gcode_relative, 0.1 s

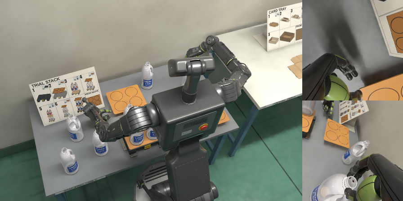R 530 -335 297, 0 0 -100, 42 91 0, 18, tips 15 31 123, 24 65 125, 6 63 125, -10 41 58, -21 41 52. L 499 256 61, 23 -86 -45, 11 -43 89, 29, tips 15 -24 124, 24 -68 126, 6 -69 126, -10 -40 66, -21 -39 60. Base. Camera -633 485 1684, 56 -26 -79, -38 -92 4

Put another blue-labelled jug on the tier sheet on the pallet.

T1 G91 G1 X0.0 Y0.0 Z0.0 A0.0 B0.0 C0.0 S3.6
T1 M100 (ring) 0.1 0.9 -1.1
T2 G91 G1 X0.0 Y0.0 Z0.0 A0.0 B0.0 C0.0 S29.4
